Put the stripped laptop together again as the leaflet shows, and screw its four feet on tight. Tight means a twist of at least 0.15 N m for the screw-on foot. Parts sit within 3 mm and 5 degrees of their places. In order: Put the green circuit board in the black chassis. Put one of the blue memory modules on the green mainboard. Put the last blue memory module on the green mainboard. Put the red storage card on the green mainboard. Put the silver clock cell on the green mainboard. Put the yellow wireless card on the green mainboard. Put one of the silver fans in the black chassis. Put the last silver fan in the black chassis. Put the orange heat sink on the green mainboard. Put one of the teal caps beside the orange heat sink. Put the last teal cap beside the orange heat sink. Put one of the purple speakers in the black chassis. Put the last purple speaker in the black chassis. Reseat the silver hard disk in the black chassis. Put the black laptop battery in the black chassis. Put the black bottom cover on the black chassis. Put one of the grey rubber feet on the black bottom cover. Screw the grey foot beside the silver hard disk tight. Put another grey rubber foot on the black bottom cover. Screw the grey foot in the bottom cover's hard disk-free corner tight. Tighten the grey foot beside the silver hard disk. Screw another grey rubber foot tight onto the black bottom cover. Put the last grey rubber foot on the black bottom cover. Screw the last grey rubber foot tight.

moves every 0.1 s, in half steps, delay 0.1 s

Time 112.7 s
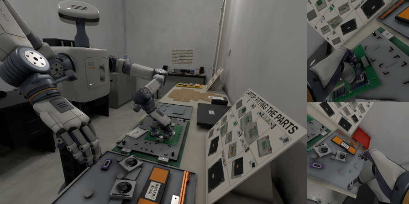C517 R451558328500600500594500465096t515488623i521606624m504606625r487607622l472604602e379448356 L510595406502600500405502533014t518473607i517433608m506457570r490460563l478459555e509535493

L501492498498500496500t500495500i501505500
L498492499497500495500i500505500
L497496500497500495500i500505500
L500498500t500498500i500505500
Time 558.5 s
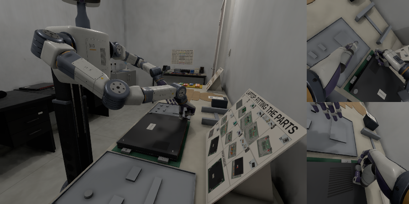C517 R548591454501600502576498565013t511528607i525566608m506545570r490542562l479540556e461539392 L525568489500550414430438464029t556396574i527357597m504346602r482355597l460377585e464514591

Rt494504500i505495500
Rt500506500i499494499
Rt505508499i496492498
Rt506509498i495492497
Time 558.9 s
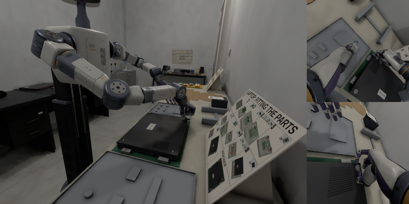C517 R548591454501600502576498565004t506533607i528558608m506545570r490542562l479540556e461539392 L525568489500550414430438464029t556396574i527357597m504346602r482355597l460377585e464514591

Rt506506498i496495498
Rt506505498
Rt507505497i496496497
Rt508505497i496496497
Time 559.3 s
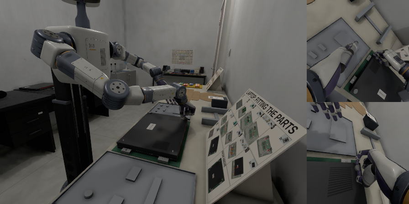C517 R548591454502600502576498565005t508533608i527560609m506545570r490542562l479540556e461539392 L525568489500550414430438464029t556396574i527357597m504346602r482355597l460377585e464514591

Rt509505497i495496497
Ri494495497
Rt507505496
Rt506505496i497493496
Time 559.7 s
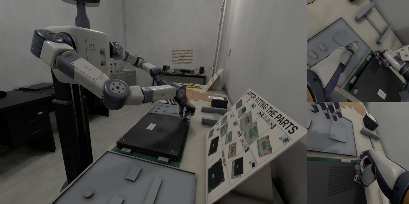C517 R548591454502600502576498565008t515531608i520563609m506545570r490542562l479540556e461539392 L524568489500550414430438464029t556396574i527357597m504346602r482355597l460377585e464514591

hold
Rt502498499i499501499
Rt501497499i499504500
R500502503t500497499i501504500
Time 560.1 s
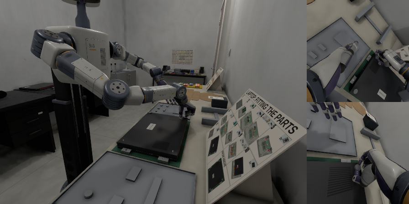C517 R548591454502600502576498565011t517529607i518564608m506545570r490542562l479540556e461539392 L525568489500550414430438464029t556396574i527357597m504346602r482355597l460377585e464515591

Rt495499500i505502500
Rt490501500i509499500
Rt488503500i511496500
Rt491504500i507495500
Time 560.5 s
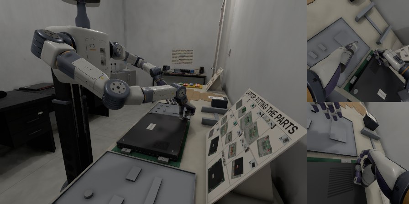C517 R548591454501600502576498565012t508528607i527565609m506545570r490542562l479540556e461539392 L525568489500550414430438464029t556396574i527357597m504346602r482355597l460377585e464514591

Rt498505499i502494499
Rt504508499i497492498
Rt506509498i495491497
Rt506506499i496494498
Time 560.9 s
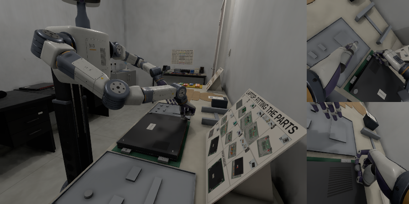C517 R548591454502600502576498565003t506533607i528558608m506545570r490542562l479540556e461539392 L525568489500550414430438464029t556396574i527357597m504346602r482355597l460377585e464514591

Rt506505498
Rt507505498i495496498
Rt508505497i495496497
Rt508505497i494496497
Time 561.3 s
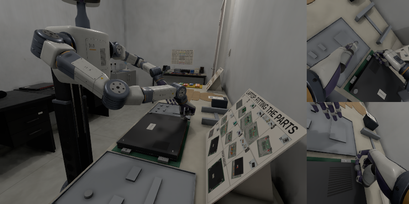C517 R548591454502600502576498565005t509532608i526560609m506545570r490542562l479540556e461539392 L524568489500550414430438464029t556396574i527357597m504346602r482355597l460377585e464514591

Rt508505496i495495496
Rt507505496i495494496
Rt507505496
hold
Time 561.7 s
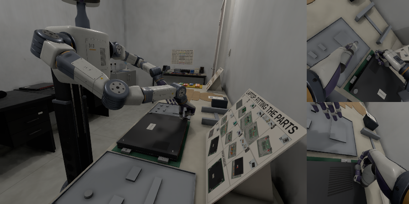C517 R548591454502600502576498565008t515531607i519563609m506545570r490542562l479540556e461539392 L524568489500550414430438464029t556396574i527357597m504346602r482355597l460377585e464514591

Rt502499499i499500499
Rt501497499i499503499
Ri500504499
Rt497498500i503503500
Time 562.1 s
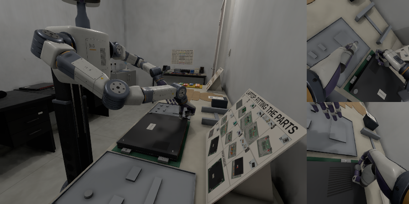C517 R548591454501600502576498565012t517528607i518566608m506545570r490542562l479540556e461539392 L525568489500550414430438464029t556396574i527357597m504346602r482355597l460377585e464515591

Rt492500500i508500500
Rt489502500i511497500
Rt489503500i509496500
Rt495505500i504495500
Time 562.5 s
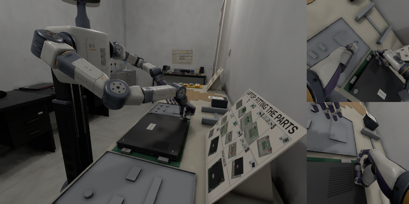C517 R548591454501600502576498565011t506529607i529564608m506545570r490542562l479540556e461539392 L525568489500550414430438464029t556396574i527357597m504346602r482355597l460377585e464514591

Rt501507499i498493499
Rt505509498i495491498
Rt507507499
Ri497495498
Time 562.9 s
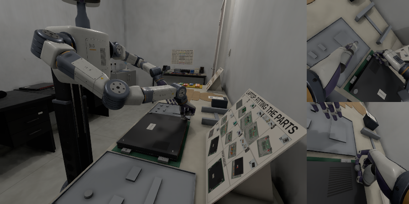C517 R548591454502600502576498565003t506533607i528558608m506545570r490542562l479540556e461539392 L525568489500550414430438464029t556396574i527357597m504346602r482355597l460377585e464514591

Rt507505498i496496498
Rt507505497i495496497
Rt508505497i495496497
Rt508505496i495495496
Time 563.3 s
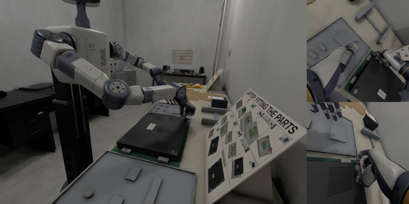C517 R548591454502600502576498565006t509532608i524561609m506545570r490542562l479540556e461539392 L524568489500550414430438464029t556396574i527357597m504346602r482355597l460377585e464514591

Rt508505496i496494496
Rt507505496i496493496
Rt506505497
Rt503499499i498499499
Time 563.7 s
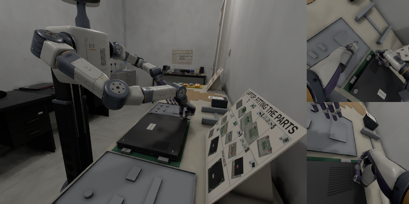C517 R548591454502600502576498565008t516531608i518563609m506545570r490542562l479540556e461539392 L525568489500550414430438464029t556396574i527357597m504346602r482355597l460377585e464514591

Rt502498499i499502500
Rt502497499i500504500
Rt499498499i502503499
Rt494499500i506501500
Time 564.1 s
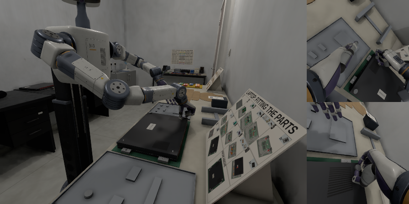C517 R548591454501600502576498565013t517527607i518566608m506545570r490542562l479540556e461539392 L525568489500550414430438464029t556396574i527357597m504346602r482355597l460377585e464515591

Rt489501500i510498500
Rt489503500i511496500
Rt493504500i507495500
Rt499506499i501494499
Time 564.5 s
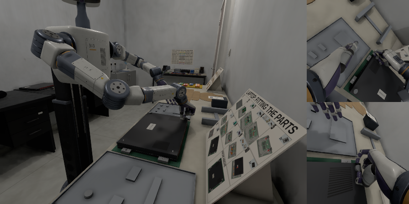C517 R548591454501600502576498565009t505530607i530563608m506545570r490542562l479540556e461539392 L525568489500550414430438464029t556396574i527357597m504346602r482355597l460377585e464514591

Rt504508499i496492498
Rt506509498i495492497
Rt506506499i496495498
Rt506505498
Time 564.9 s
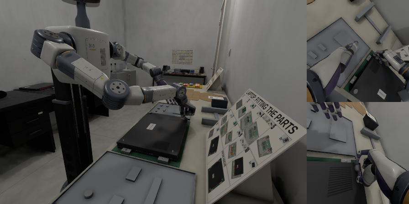C517 R548591454502600502576498565003t506533607i528558608m506545570r490542562l479540556e461539392 L525568489500550414430438464029t556396574i527357597m504346602r482355597l460377585e464514591

Rt507505498i495496498
Rt508505497i495496497
Rt509505497i495496497
Rt508505496i495495496
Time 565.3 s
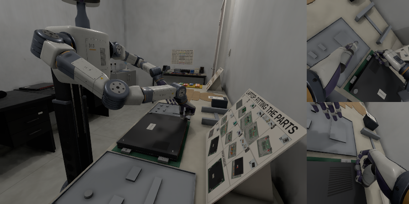C517 R548591454502600502576498565006t511532608i524562609m506545570r490542562l479540556e461539392 L524568489500550414430438464029t556396574i527357597m504346602r482355597l460377585e464514591

Rt507505496
Rt506505496i497493496
Ri498493497
Rt502498499i498501499
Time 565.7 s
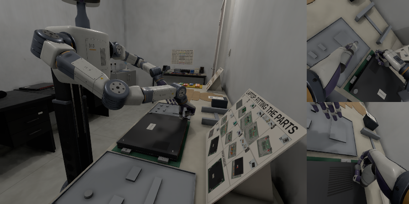C517 R548591454502600502576498565009t517530607i519563609m506545570r490542562l479540556e461539392 L525568489500550414430438464029t556396574i527357597m504346602r482355597l460377585e464514591

R500502503t501497499i499504499
Ri501504500
Rt496499500i504502500
Rt491500500i509499500
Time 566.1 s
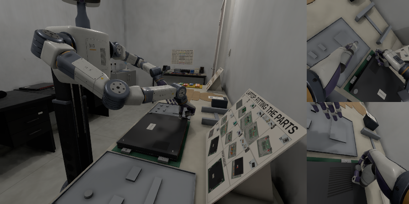C517 R548591454501600502576498565013t517528606i519567608m506545570r490542562l479540556e461539392 L525568489500550414430438464029t556396574i527357597m504346602r482355597l460377585e464515591

Rt488502500i511496500
Rt490503500i508495500
Rt496505500i503494500
Rt502507499i497493498
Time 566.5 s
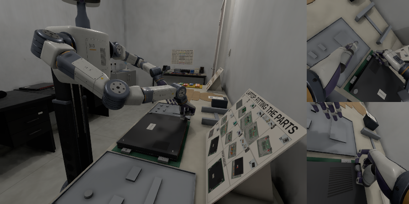C517 R548591454501600502576498565008t504530607i530561608m506545570r490542562l479540556e461539392 L525568489500550414430438464029t556396574i527357597m504346602r482355597l460377585e464514591

Rt506509498i495492497
Rt507507499
Ri496495498
Rt507505498i496496498
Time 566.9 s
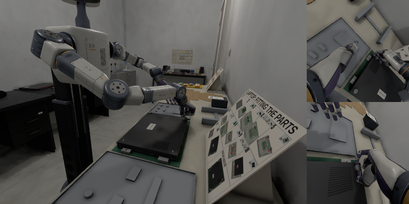C517 R548591454502600502576498565004t507533607i528559608m506545570r490542562l479540556e461539392 L525568489500550414430438464029t556396574i527357597m504346602r482355597l460377585e464514591

Rt507505497i495496497
Rt508505497i495496497
Rt508505497i495495497
Rt508505496i496494496
